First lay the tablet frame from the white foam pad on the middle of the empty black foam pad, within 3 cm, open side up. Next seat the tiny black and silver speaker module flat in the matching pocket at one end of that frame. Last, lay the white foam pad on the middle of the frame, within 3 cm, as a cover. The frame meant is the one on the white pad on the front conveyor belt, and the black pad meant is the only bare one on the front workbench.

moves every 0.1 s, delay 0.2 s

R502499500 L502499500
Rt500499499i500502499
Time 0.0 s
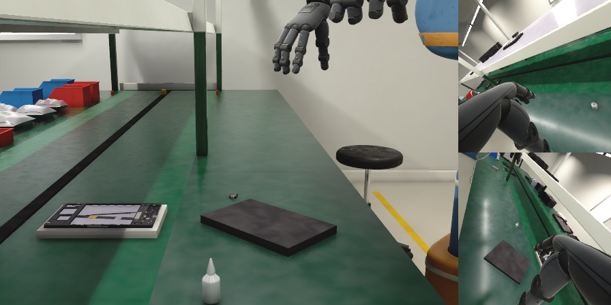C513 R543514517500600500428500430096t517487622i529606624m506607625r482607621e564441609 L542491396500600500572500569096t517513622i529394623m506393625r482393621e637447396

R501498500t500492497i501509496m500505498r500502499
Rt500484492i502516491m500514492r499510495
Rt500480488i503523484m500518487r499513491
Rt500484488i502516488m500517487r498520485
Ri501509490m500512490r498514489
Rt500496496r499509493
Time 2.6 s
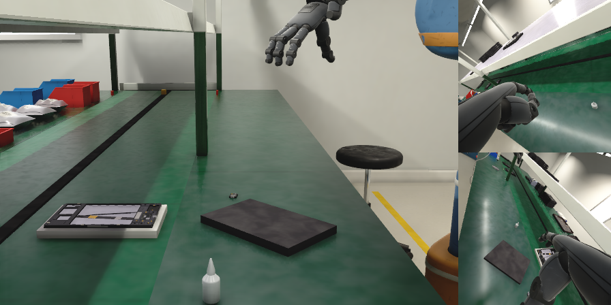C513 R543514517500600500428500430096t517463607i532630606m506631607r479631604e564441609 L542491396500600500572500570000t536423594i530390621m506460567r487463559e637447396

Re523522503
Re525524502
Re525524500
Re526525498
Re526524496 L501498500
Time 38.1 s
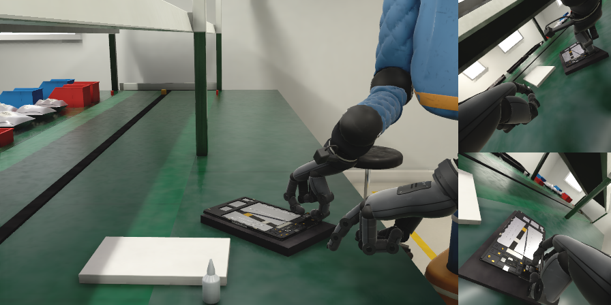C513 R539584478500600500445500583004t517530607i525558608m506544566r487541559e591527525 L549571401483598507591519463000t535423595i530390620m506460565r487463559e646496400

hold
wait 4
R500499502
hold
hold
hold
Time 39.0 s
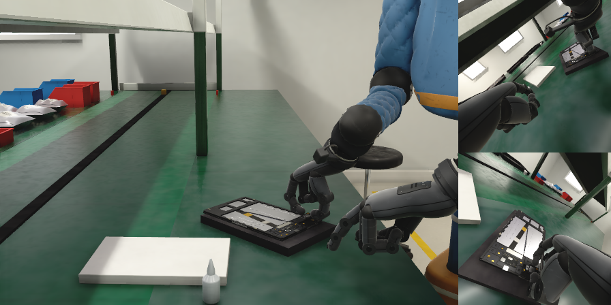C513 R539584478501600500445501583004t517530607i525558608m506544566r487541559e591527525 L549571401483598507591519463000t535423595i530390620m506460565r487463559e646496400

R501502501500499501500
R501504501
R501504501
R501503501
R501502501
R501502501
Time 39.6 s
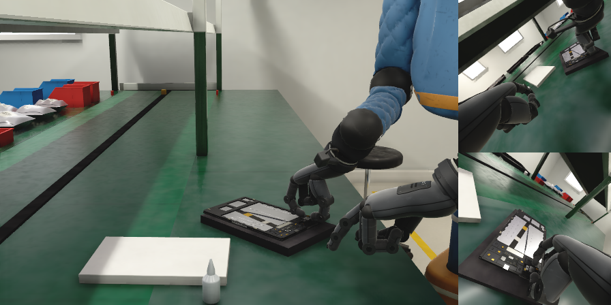C513 R539586478500600500444500583004t517530607i525558608m506544566r487541559e591527526 L549571401483598507591519463000t535423595i530390620m506460565r487463559e646496400

hold
hold
Ri500497499r500501499
Rt500501500i500499500r500500499
Rt500499500i500501500r500499500
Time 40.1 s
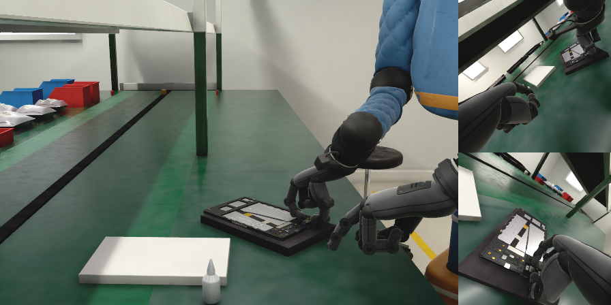C513 R539587478500600500444500583004t517530607i525559608m506544566r487541559e592527526 L549571401483598507591519463000t535423595i530390620m506460565r487463559e646496400

Rt500498500i500502500r500499501
Rt500497500i500503500
Rt500497500i500503500
Rt500496500i500504500
Ri500504500
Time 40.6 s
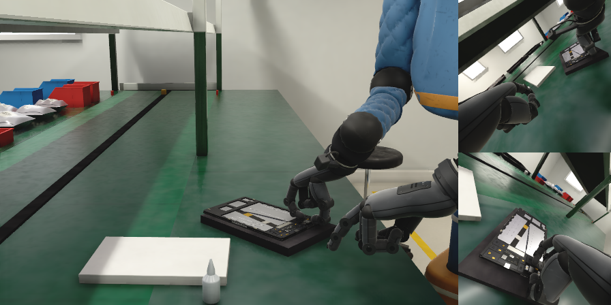C513 R539587478500600500444500583008t517528607i525561608m506544566r487541559e592527526 L549571401483598507591519463000t535423595i530390620m506460565r487463559e646496400

R500499500
hold
Rt500501501i500502501m500500509r500499508
Rt501501500i500499500
Rt501504499i500497499m500500505r500500504
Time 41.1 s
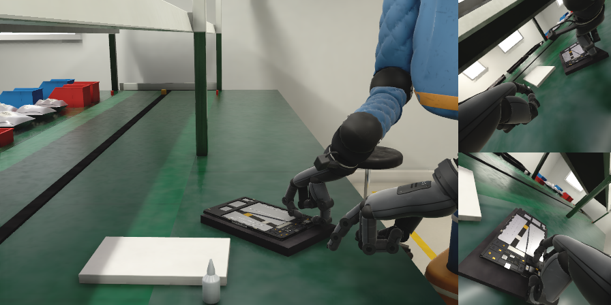C513 R539587478500600500444500583012t517525607i526565608m506544568r487540561e591527525 L549571401483598507591519463000t535423595i530390620m506460565r487463559e646496400

Rt501506498i500494498m500500497r500500497
R501496501t501504499i500497499m500500497r500500497
R501492501t500498501i501504501m500500503r500500502
R501487501m500500504
R500482501
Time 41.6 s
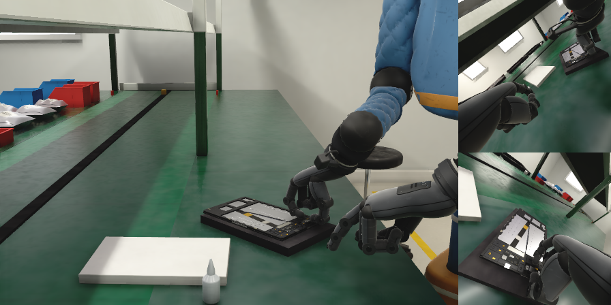C513 R539586478500600500444500583006t518530606i525562607m506543572r487540564e592527526 L549571401483598507591519463000t535423595i530390620m506460565r487463559e646496400

R500483501i500501501
R501487500
R501492500
hold
hold
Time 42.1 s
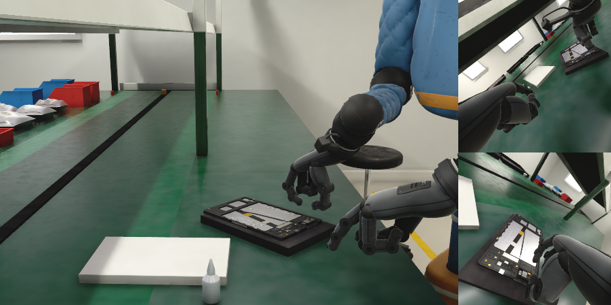C513 R539579478500600500444500583011t518527607i526565609m506544575r487540566e592527526 L549571401483598507591519463000t535423595i530390620m506460565r487463559e646496400

hold
R501498501t500499502i500503502m500500501
Rt499488511i501518507m500505513r500500506
Rt498466514i503537506m500528534r500510529
Rt499448503i505551498m500565536r497548547
Rt501451489i504544491m500577518r494575534
Rt501469484i503526490m500555499r494573508
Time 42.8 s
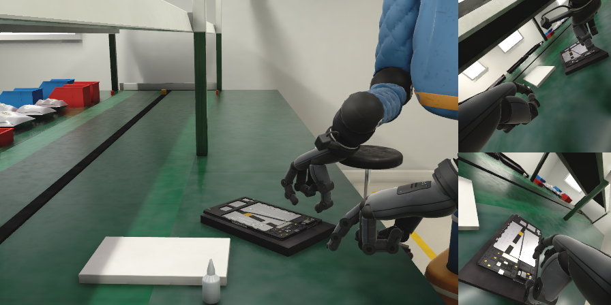C513 R539579478500600500444500583055t516504621i528594617m506558602r487544587e592527526 L549571401483598507591519463000t535423595i530390620m506460565r487463559e646496400

Ri501511494m500525493
Rm500510495r498516493
Rr499510495
Rt501500500i500499501m500501500r500504499
R495498498500497499500t500505504i499495505m500496504r500498503
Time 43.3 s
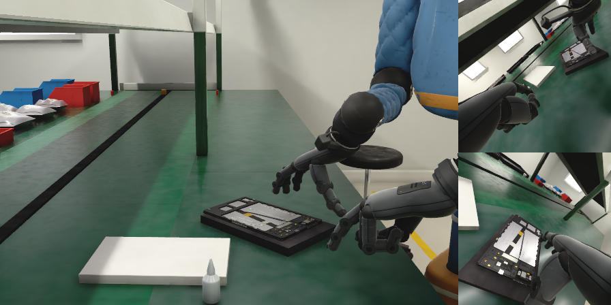C513 R539579478500600500444500583096t516464607i532630606m506629608r480625607e592527526 L549571401483598507591519463000t535423595i530390620m506460565r487463559e646496400

R486496494499494499500
R476495491498490499500i499494505m500495504r501495504
R468494487498485498500t500503504i499494504m500495504r500496503e473495499
R465494486498483498500t500503504i500498501m500498501
R465495486497482498500t500507504i500495503m500498501
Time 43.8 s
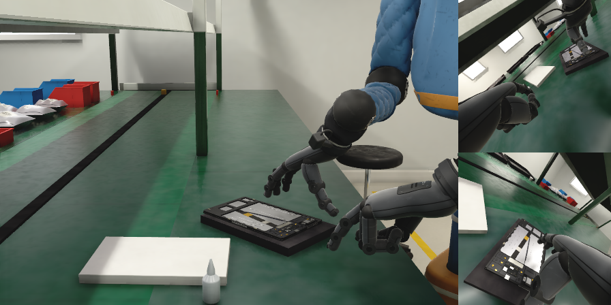C513 R531578475502600498435502576096t517468610i531624612m506625613r480624610e584526526 L549571401483598507591519463000t535423595i530390620m506460565r487463559e646496400

R466497486497482497500t500500501i500499501m500499501
R468499487497482497500t500502501m500501500e472490499
R469500487497482498500t500507504i500496502m500498501e468487502
R469501488497483498500t500499500i500501500m500499501e470487501
R469501488497483498500t500501501i500498501e478489495
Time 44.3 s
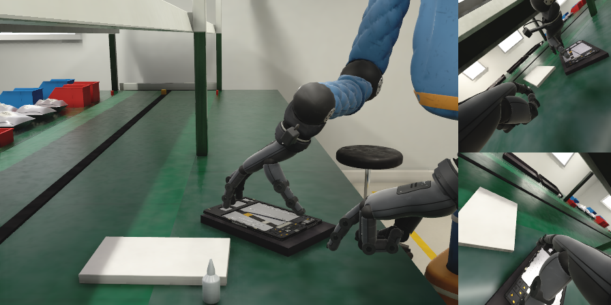C513 R513577467508600496413509549096t517472615i531620615m506623614r480622611e569521526 L549571401483598507591519463000t535423595i530390620m506460565r487463559e646496400

R469501487497482498500t500496498i500502499
R470500487497482498500i500501499
R470501488497483498500t500497498
R475501490497486498500
R483500493498490499500
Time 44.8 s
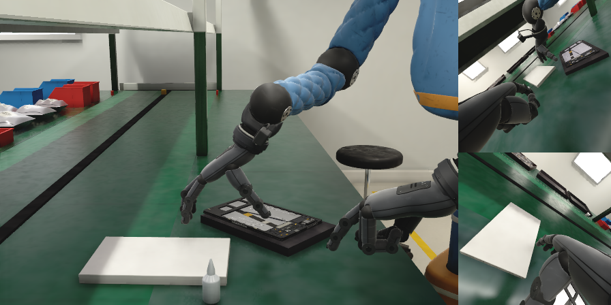C513 R495578460515599495403515517096t517473616i531620615m506622615r480622611e557514522 L549571401483598507591519463000t535423595i530390620m506460565r487463559e646496400

R491499496499494500500
R497498499
hold
hold
hold
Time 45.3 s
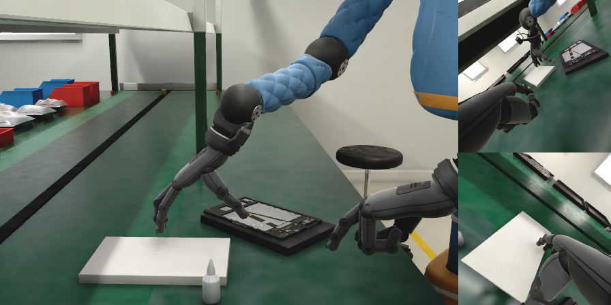C513 R488579457517598495402517504096t517472615i531620614m506622615r480622611e553510519 L549571401483598507591519463000t535423595i530390620m506460565r487463559e646496400

hold
R502499500
hold
hold
R502498500
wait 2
R501497501e498505501 L501497501e502503496
Re498509502 Le504505492
Re498511502 L502498500e504506490
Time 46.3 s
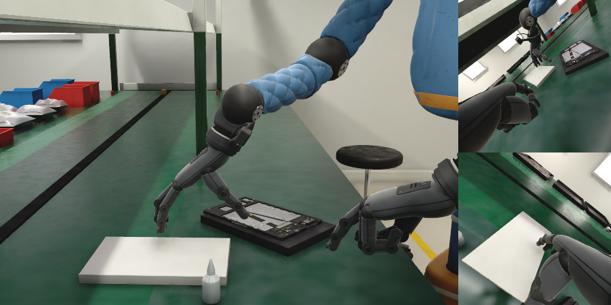C513 R488579457517598495402517504096t517472615i531620614m506622615r480622611e553511520 L549571401483598507591519463000t535423595i530390620m506460565r487463559e646496399

Re497511502 Le504505490
Re497513502 Le504506489
Re497515502 Le504507488
Re496517502 Le504508487
Re496519502 Le504509487
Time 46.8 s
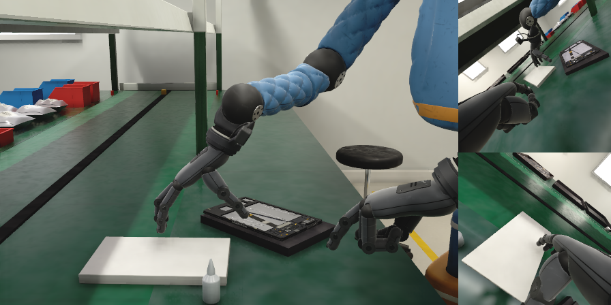C513 R488579457517598495402517504096t517472615i531620614m506622615r480622611e552519522 L549571401483598507591518463000t535423595i530390620m506460565r487463559e649500392

Re495519502 L501497500e503509487
Re495519501 Le503509487
R501497500e495519500 Le502509487
Re494519500 Le502509488
Re494519500 Le502509489
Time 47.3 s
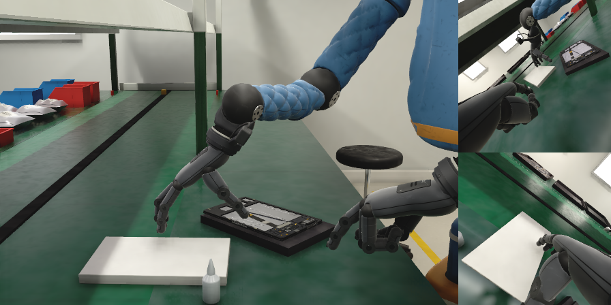C513 R488579457517598495402517504096t517472615i531620614m506622615r480622611e550530524 L549571401483598507591519463000t535423595i530390620m506460565r487463559e651504384

Re494519499 Le501510489
Re493519498 Le501510489
Re493519498 Le501511490
Re493518498 L501499501e501511490
R501499500e493517497 Le500510491
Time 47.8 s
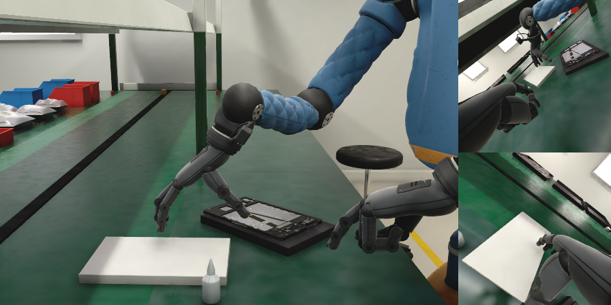C513 R488578457517598495402517504096t517472615i531620614m506622615r480622611e547541525 L549571401483598507591519463000t535423595i530390620m506460565r487463559e652509378

Re494515497 Le500510493
R501499500e495512497 L501499501e500509494
Re495510497 Le499507495
Re496509497 Le499506496
hold
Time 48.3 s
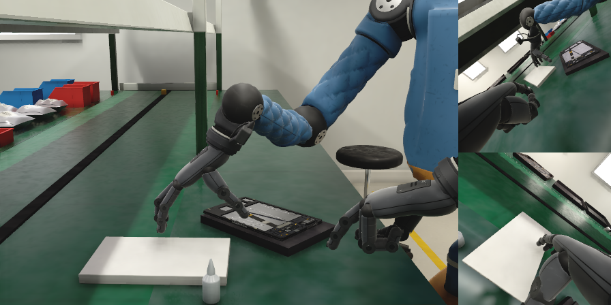C513 R489578457517598495402517504096t517472615i531620614m506622615r480622611e544549524 L549571401483598507591519463000t535423595i530390620m506460565r487463559e653514373

R500500501e498504498 Le499505499
Re498503498 L501499501
hold
hold
hold
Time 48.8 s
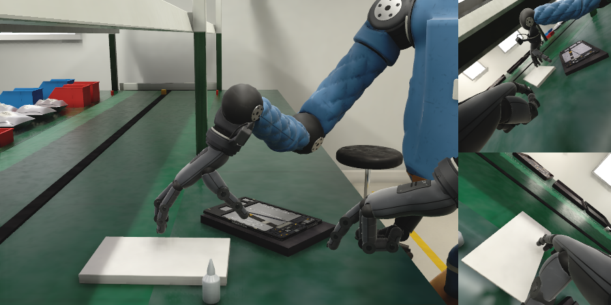C513 R488579457517598495402517504096t517472615i531620614m506622615r480622611e543552524 L549571401483598507591518463000t535423595i530390620m506460565r487463559e653515372

hold
R495499497 L495502508500498501500
R487498494 L488505517500496501500
R479498491 L481509526500495501500
R473498489499499500500 L475512532500493502500
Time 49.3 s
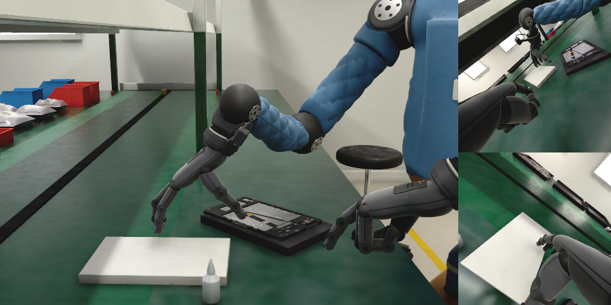C513 R485578456517598495402517504096t517472615i531620614m506622615r480622611e542550522 L546572404482598507592519466000t535423595i530390620m506460565r487463559e650516374

R471497487 L473514537500492502500
R470497487 L472513537500492502500
R470498486 L472513537500492502500
R469499487 L472514537500492503500
R471503487 L473515536500492502500
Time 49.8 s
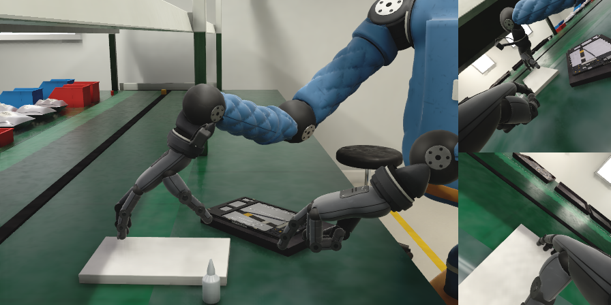C513 R469578449518598494402518503096t517472615i531620614m506622615r480622611e535540511 L531580423479598505595522479000t535423595i530390620m506460565r487463559e636526387

R473507488 L475515533500493502500e475514538
R480508491 L482512525500495502500
R488506494 L489509515500497502500
R496503497 L496504507500498501500
L499500504
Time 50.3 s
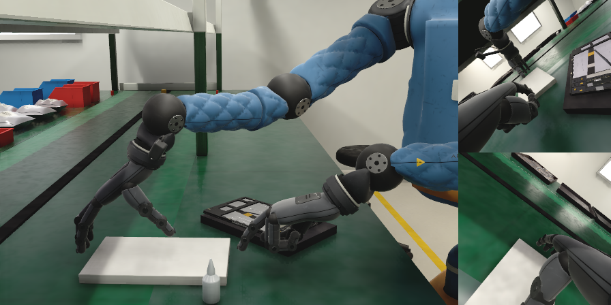C513 R456582443518598494402518503096t517472615i531620614m506622615r480622611e531525498 L519588438476597503596524489000t535423595i530390620m506460565r487463559e626533404

L501499501
hold
R502498501
hold
hold
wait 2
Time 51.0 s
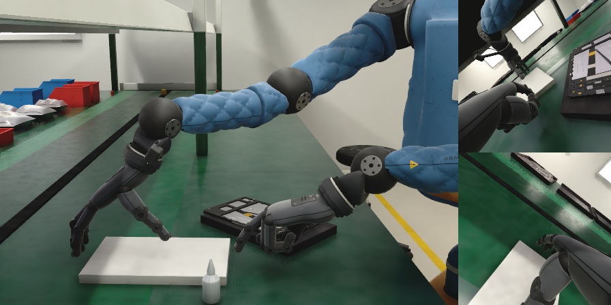C513 R455583443517598494402517503096t517472615i531620614m506622615r480622611e531524497 L519588438475597503596525490000t535423595i530390620m506460565r487463559e625534406

hold
R504497501
L502498499
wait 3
R503502501 L501504501
R503507501 L500509501
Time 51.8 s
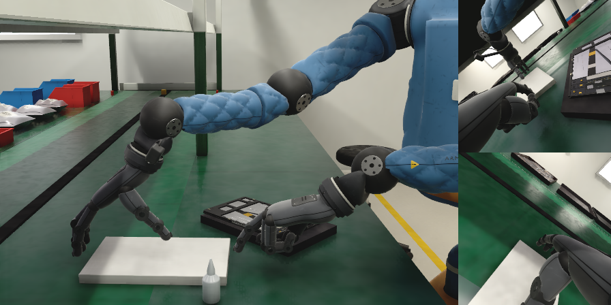C513 R455583443517598494402517503096t517472615i531620614m506622615r480622611e531525498 L519588438475597503596525490000t535423595i530390620m506460565r487463559e625534405

R504510501500501500500 L499511501
R504508501 L499509501500500501500
R506504501 L498505501
R508500501 L496501501
R508498501 L495498501
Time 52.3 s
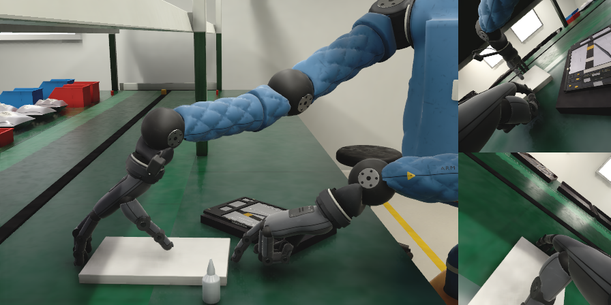C513 R456587443517598494402517504096t517472615i531620614m506622615r480622611e532526497 L517593439475597503596525490000t535423595i530390620m506460565r487463559e624536409

R508497501 L496498500
R506495501 L498495500
R504491501 L500491500
R503483500r500499501 L500482500
R504476500i500497502 L501475500
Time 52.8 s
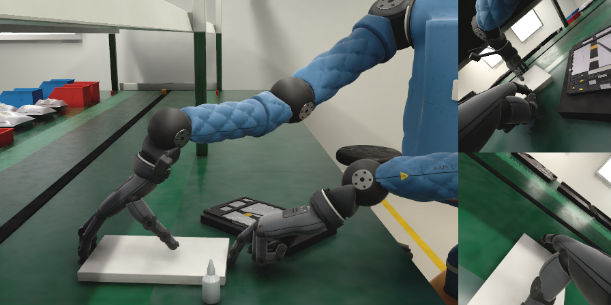C513 R458586443517598494402517504096t517472615i531622613m506623615r480622611e533529500 L515592439475597503596525490000t535423595i529394622m506460565r487463559e623534410

R503476500m500498501 L501475500i501495499
R503481501i500496502 L501480500i501494498
R503488501r500498501 L500487500i501493498
Rm500497501
Ri500496502 Li501492497
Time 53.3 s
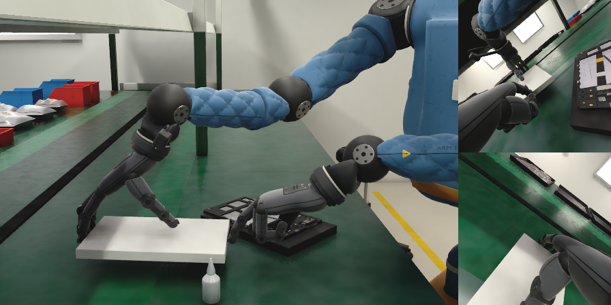C513 R458576443517598494402517504096t517472614i531622613m506623615r480622612e532529501 L515583439475597503596525490000t535423595i529395622m506460565r487463559e623531406

hold
R505499501i499495503 L502497501
R511499508500503499500 L507497502500503500500i501490496
R518499517500507499500 L513497504500507499500i501489496e504494488
R526499527500511500500 L519496505499511499500e506491483
R532499533500513500500i499494503m500497501r500499500 L523495507499513499500i501489495
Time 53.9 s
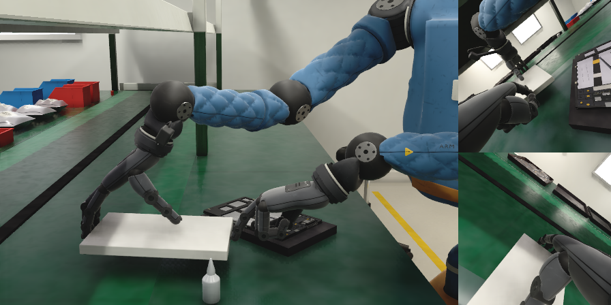C513 R461576447517598493402517509096t517472615i531622614m506622615r481621612e533534505 L518583439476597504596524485000t535423595i529394622m506460565r487463559e624530404

R535500536500514499500e512528532 L525495508500514498500
R536500535500515498500e513524529 L524496509500515498500i501488495
R535500535501514498500e514521526 L521496509500515498500i501488495
R535500535501514499500m500497501 L520496509500515498500i501488495
R536500534500514499500i499494503 L519495511500514498500i501487494
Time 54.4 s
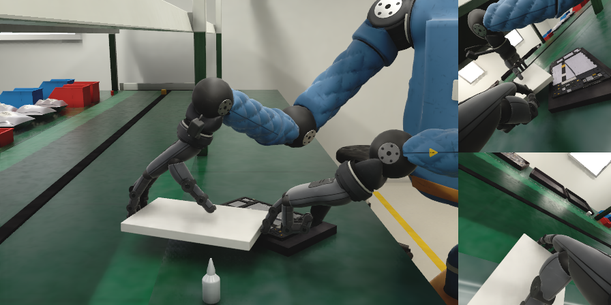C513 R477576466513598488408517534096t517472615i531621614m506622615r481621612e540549523 L531582443481598508589521460000t535423595i529392621m506460565r487463559e629526394

R535500532500513499500 L517495511500513499500
R528500524501510499500i499493503e522516505 L512495510500511499500
R519498513500506499500r500499501e535521476 L508496507500508499500i501487494
R516499511500505498500e545522460 L506496506500506500500
R518502513501505498500e536515472 L506497506500505500500
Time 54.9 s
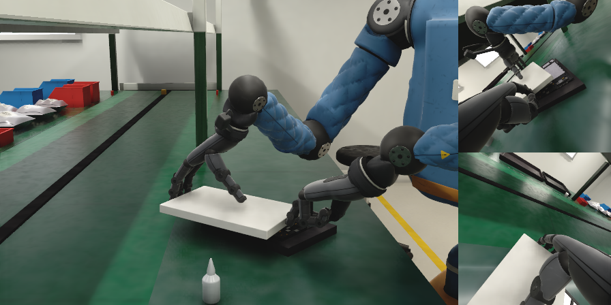C513 R491575480510598485417516553096t517472615i531621614m506622615r480622612e553560527 L539581447486598510579517441000t535423595i529391621m506460565r487463559e630522391

R517501513501505499500e526509484 L505496507500505500500
R521500517501507499500e531508482 L507496510500507500500
R530500525501511499500e542509479 L511496513499511499500
R530504524501511499500e537509490 L511500512499511499500i501488494
R521511516500507499500i499493504e521507506 L507506510500507500500
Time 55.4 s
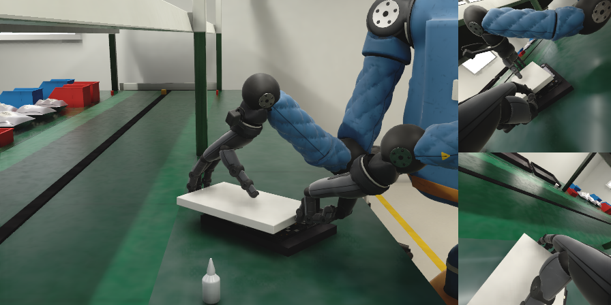C513 R501576491509598484425517564096t517472615i531621614m506622615r481621612e573566516 L543581451489599511570515431000t535423595i530390621m506460565r487463559e630522391

R511513507500503499500m500496501e509505511 L502509507501503500500
R505510501 L500507504i501489495
R503506498 L500503503i501489496
Rr500499500
R504500497
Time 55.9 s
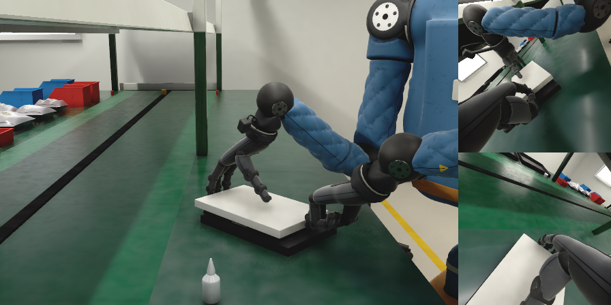C513 R506581496508598484430517570096t517472615i531621614m506621615r481621612e579569519 L545586452490599511565515426000t535423595i530389620m506460565r487463559e630525392

Li501492496
Ri499492503 Li501493496
R501500499m500497502 L502498501i501489494
R497499503 L506498497i501490495
R495492505 L507491495i501487493
R494481505i500496502m500501500r500501500e492496488 L506481495e503487490
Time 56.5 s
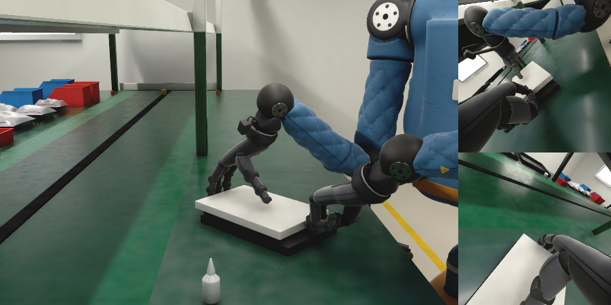C513 R505581496509598484430518570096t517472615i530619615m506620616r481621612e578569519 L546586452490599511565515426000t535423595i530388620m506460565r487463559e631525391

R490473510i500500501m500503499e491492475 L499473490i501494496
R484469517i501505498e485489471 L489469482i499507504
R479468522i501506498e478486475 L481468478i499512506
R477469524i501505497e474484480 L478469477i499510505
R481474520e476485486 L481474481i499506503
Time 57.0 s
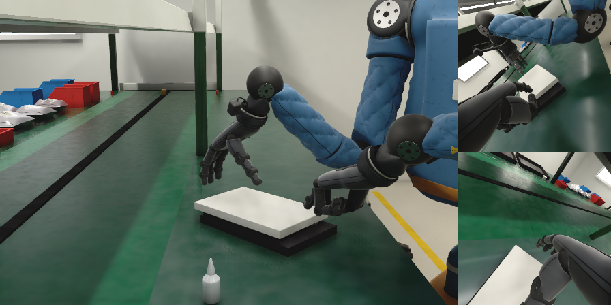C513 R497568504509598483430518569096t517472615i530618616m506621616r481622612e571564509 L542572444490599512566516426000t535423595i530384618m506460565r487463559e630517388

R487481514i500501499e482490491 L488482487
R493489508e490494495 L494489492
R498494504e496497498 L498494496i500501500
hold
hold
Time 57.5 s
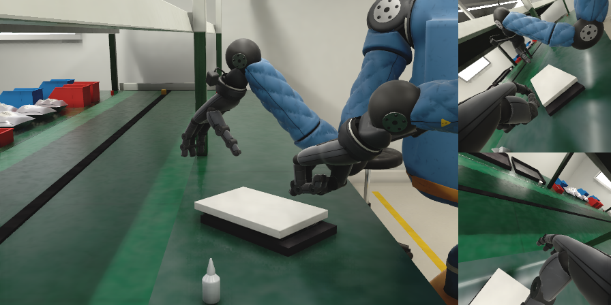C513 R491560510509598484430518569096t517472615i531621614m506621616r481622612e563559505 L536564438490599512566515426000t535423595i530390621m506460565r487463559e627513389

hold
hold
hold
R501499500
R500499499
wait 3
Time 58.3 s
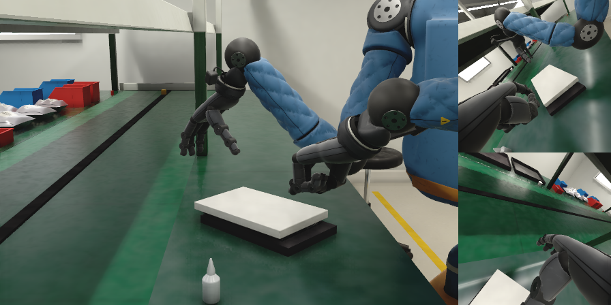C513 R490560510509598484430518569096t517472615i531621614m506621616r481622612e563559505 L535564438490599512566515426000t535423595i530390621m506460565r487463559e627513389

hold
hold
hold
hold
hold
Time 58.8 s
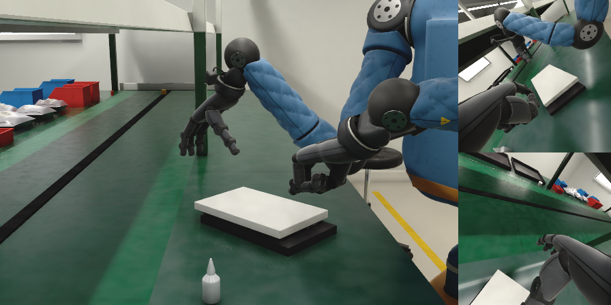C513 R490560510509598484430518569096t517472615i531621614m506621616r481622612e563559505 L535564438490599512566515426000t535423595i530390621m506460565r487463559e627513389

hold
hold
